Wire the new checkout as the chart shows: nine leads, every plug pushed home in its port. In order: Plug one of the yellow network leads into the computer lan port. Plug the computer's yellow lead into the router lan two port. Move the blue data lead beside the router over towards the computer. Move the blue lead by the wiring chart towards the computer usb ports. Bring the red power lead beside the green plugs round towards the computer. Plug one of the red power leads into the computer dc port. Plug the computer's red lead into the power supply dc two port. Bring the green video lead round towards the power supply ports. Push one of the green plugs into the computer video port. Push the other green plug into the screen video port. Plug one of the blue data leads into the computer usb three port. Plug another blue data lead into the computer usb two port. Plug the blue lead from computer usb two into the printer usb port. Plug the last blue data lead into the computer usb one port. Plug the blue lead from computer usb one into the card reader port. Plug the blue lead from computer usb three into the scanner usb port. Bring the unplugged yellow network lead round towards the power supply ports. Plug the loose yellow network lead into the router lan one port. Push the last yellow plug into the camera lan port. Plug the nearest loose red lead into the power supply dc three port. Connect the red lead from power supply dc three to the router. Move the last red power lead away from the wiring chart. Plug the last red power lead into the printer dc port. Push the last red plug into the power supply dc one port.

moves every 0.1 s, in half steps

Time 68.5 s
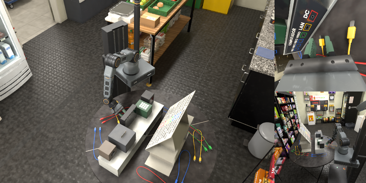C545 R477866549572558462431558457029e454757593

R505490507470492511500
R507488505470490511500
R505490505470490511500
R505490507470490511500
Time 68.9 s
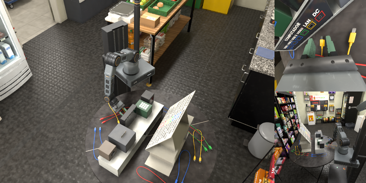C545 R478863550570554453430539441034e455755594

R503492507470490511500
R503498505471494514500
R504504503475498516503
R504506503477500517500
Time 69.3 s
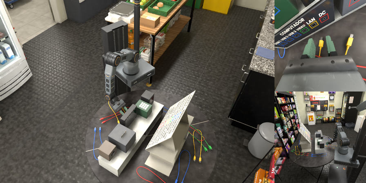C545 R479863551566551445430517431034e454754594

R502506502479500515500
R502506500484500514495
R502504500488500510500
R502502502493500505500
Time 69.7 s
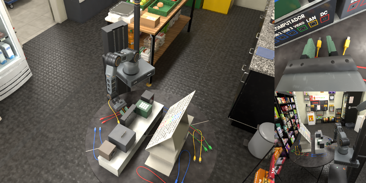C545 R480864551561550439429501430032e455755594

hold
R500500500
hold
hold
R506506499500512500503
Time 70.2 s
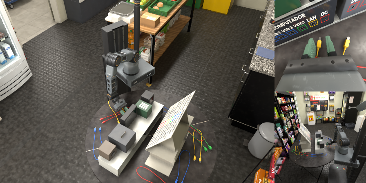C545 R480864551560550437428500431032e455755594

R511510498500524500497
R514512498500530500500
R512514500500530500494
R510518502502522500500
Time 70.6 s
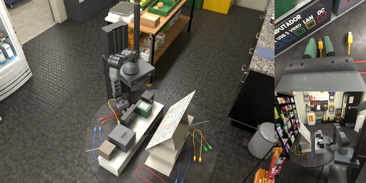C545 R483867551545550426415500448027e460757590

R506520501500514500500
R504520501
R502518500
R500514500
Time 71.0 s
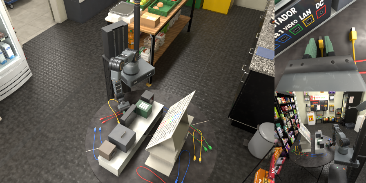C545 R483871552542550424413500451027e462761588

R500510500500500500503
hold
R500502500
hold
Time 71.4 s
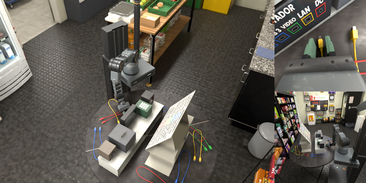C545 R483873552542550424413500451030e461763587

R500500500502500500495
hold
hold
R500500500500500500505
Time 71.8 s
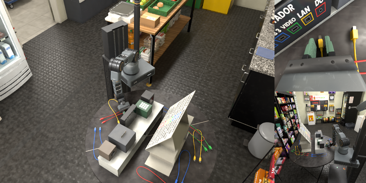C545 R483873552542550425413500451025e462763587

hold
hold
R500500500500500500475
hold
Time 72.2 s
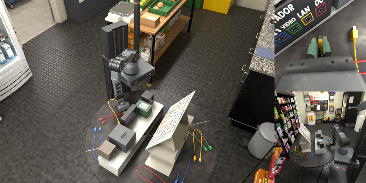C545 R483873551542550425413500451013e462763587

hold
hold
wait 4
R498482502497494506500
R498464502496488514500
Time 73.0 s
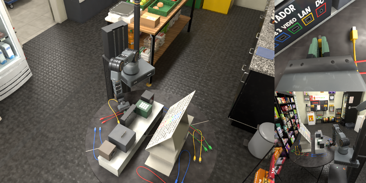C545 R483871552543550425414498450012e461761588

R498456502495482519500
R498456502492480523500
R498470500486484524500
R500486498480486523500
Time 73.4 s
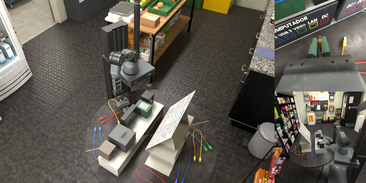C545 R482862552543553427423480440012e463751593

R503494496478486523500
R505496497478488525500
R504496499478488525500
R502496498478488523500
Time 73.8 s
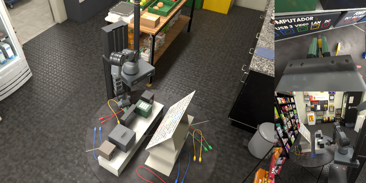C545 R483861551541548423435456438012e463752592

R500496498478488523500
R504496499478488525500
R504494499478488523500
R504494499478486523500
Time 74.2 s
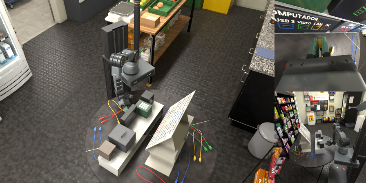C545 R484860551540542419451435442012e463754590

R502496498478486525500
R504496499478488525500
R507498497476490520500
R509504495474490520500
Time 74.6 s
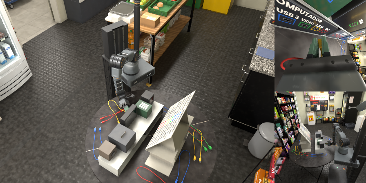C545 R485859551541535416469419451012e463757589

R509508493472490520500
R509510495471492518500
R509510495471492518500
R509510495471492516500
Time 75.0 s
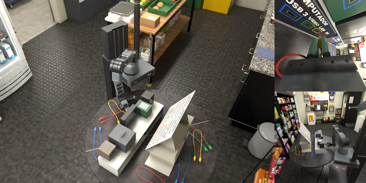C545 R487861549543523413486406468012e463765585

R509510495473492516500
R509510495475492514500
R509508497480494513500
R507506497484496512500
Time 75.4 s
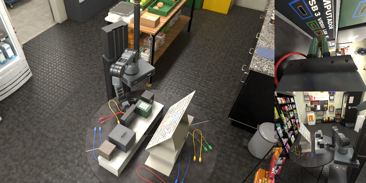C545 R489863548546511412498401486012e463774583

R505504497487496508500
R504504499491496505500
R502502500495498503500
hold
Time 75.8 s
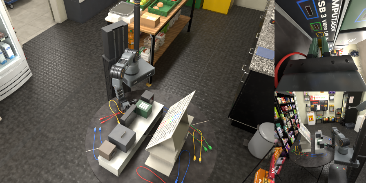C545 R490864548547507412503400494012e463776582

hold
hold
hold
R502500498
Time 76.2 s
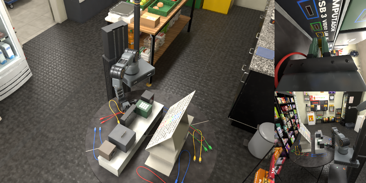C545 R490864548547507412503400494012e463776582

R505500495498500500500
R507500495
R507500497
R507498497
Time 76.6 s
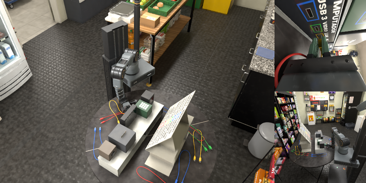C545 R491864547547506412503400494012e465777582

R507500497498500500500
R507500495
R507500495
R507500495
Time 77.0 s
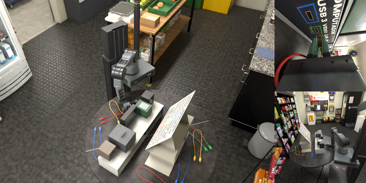C545 R492864547547505412503400495012e466777581

R509500493
R509500493
R511500494
R511500492
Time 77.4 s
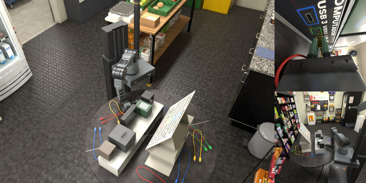C545 R492864546546505412503400495012e467777581

R511500492
hold
hold
hold
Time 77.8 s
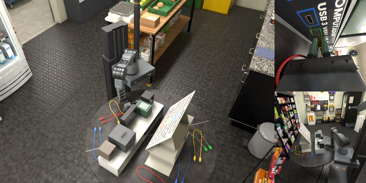C545 R493864546546505412503400495012e468777581

hold
hold
R509502493498498500500
hold
hold
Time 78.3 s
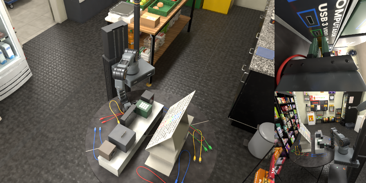C545 R493864546546504412502400497012e468778581

R509500493500496500500
hold
R511500494
hold
hold
